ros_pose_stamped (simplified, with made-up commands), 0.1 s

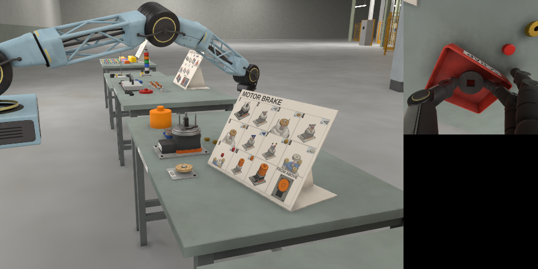R 992 163 30, 14 6 -99, -38 92 0, 52, tips 0 -39 176, 30 95 176, 0 36 178, -30 102 173. Base. Camera 186 -1097 472, 40 87 -28, 91 -42 0
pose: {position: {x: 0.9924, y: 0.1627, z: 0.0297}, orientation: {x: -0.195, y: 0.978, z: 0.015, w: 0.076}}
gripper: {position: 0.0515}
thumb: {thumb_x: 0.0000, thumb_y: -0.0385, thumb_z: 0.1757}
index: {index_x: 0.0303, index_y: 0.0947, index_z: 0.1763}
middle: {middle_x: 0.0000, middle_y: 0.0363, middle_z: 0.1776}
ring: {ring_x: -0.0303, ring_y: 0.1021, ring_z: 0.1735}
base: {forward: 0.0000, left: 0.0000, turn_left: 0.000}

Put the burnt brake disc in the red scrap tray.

pose: {position: {x: 0.9924, y: 0.1620, z: 0.0296}, orientation: {x: -0.195, y: 0.978, z: 0.015, w: 0.075}}
gripper: {position: 0.0368}
thumb: {thumb_x: 0.0000, thumb_y: -0.0305, thumb_z: 0.1737}
index: {index_x: 0.0303, index_y: 0.0949, index_z: 0.1759}
middle: {middle_x: 0.0000, middle_y: 0.0233, middle_z: 0.1746}
ring: {ring_x: -0.0303, ring_y: 0.1018, ring_z: 0.1737}
